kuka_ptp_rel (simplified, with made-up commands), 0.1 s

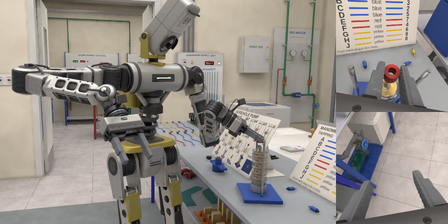R joints 76 90 -87 128 47 -48 -126, 454 -360 257, 72 1 -69, 1 -100 0, 65. L joints 14 10 -35 124 -42 -103 -127, 450 201 227, 69 52 -50, 60 -80 0, 23. Torso joints 478. Base. Camera 1091 -775 476, -77 63 -13, 63 78 1

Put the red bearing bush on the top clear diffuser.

R: PTP_REL {A1 0.05, A2 -0.04, A3 0.05, A4 -0.01, A5 0.10, A6 -0.09, A7 -0.06}
L: PTP_REL {A1 -0.64, A2 -0.18, A3 0.24, A4 -0.69, A5 -0.25, A6 1.08, A7 0.48}
L: GRIP(14.7)
